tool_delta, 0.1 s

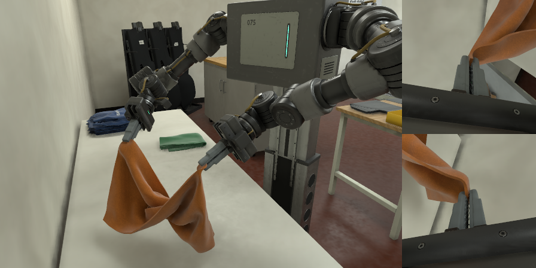R -221 310 761, -28 53 -80, -17 -85 -50, 4. L 3 308 596, -77 50 -39, 55 84 -1, 3. Base. Camera 1446, -1 36 93, 100 2 0

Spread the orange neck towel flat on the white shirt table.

R500500500500500500499 L500500500500500500497 B499500499
